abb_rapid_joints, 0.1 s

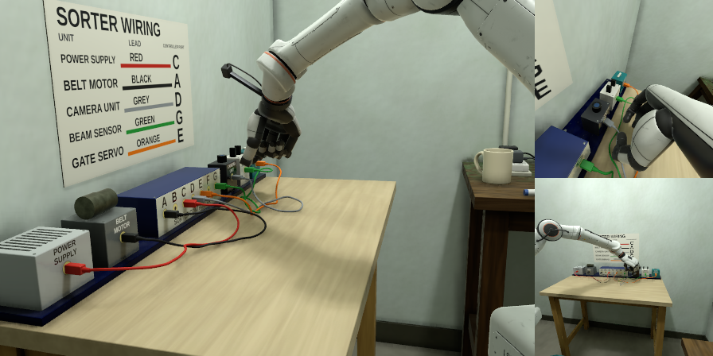R joints 62 42 69 -38 39 68, 436 -749 84, 36 -13 -92, -39 -92 -2, 11, tips 25 43 155, 25 90 157, 9 61 106, -14 57 94, -30 55 85. Torso joints 382. Base. Camera 512 452 303, -9 -97 -20, -99 10 -3
MoveAbsJ [61.6,41.9,68.7,-38.4,39.0,68.0], vmax, fine, tool0;
g_MoveTo 11.1;
Set_thumb [24.6,43.1,154.9];
Set_index [25.1,89.6,156.7];
Set_middle [8.7,61.5,105.6];
Set_ring [-14.2,57.2,94.0];
Set_little [-30.1,55.3,84.6];
Set_torso [381.6];
Set_base [0.0,0.0,0.0];

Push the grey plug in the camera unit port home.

MoveAbsJ [62.1,45.9,64.9,-38.9,37.2,69.7], vmax, fine, tool0;
g_MoveTo 10.9;
Set_index [25.1,89.7,156.9];
Set_middle [8.6,61.5,105.8];
Set_ring [-13.8,57.2,94.3];
Set_little [-30.3,55.6,84.4];
Set_base [-0.1,0.1,0.0];
